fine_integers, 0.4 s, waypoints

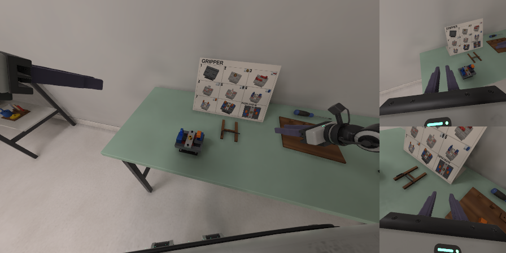R 476 -471 99, 73 13 -67, 21 -98 3, 42. L 455 191 377, 69 -43 -58, -53 -85 0, 19. Base. Head -7 48. Camera 149 -9 530, 67 -8 -74, -11 -99 0
47634,-47122,9865,-28059,-3192,-12414,4207,45479,19059,37690,24887,-7141,12776,1884,0,0,0,-1144,8310

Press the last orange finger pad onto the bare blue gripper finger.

47106,-63390,7346,-29168,3092,-13750,4607,45478,19067,37647,24895,-7141,12774,1884,-1,-1,2,-1129,8310
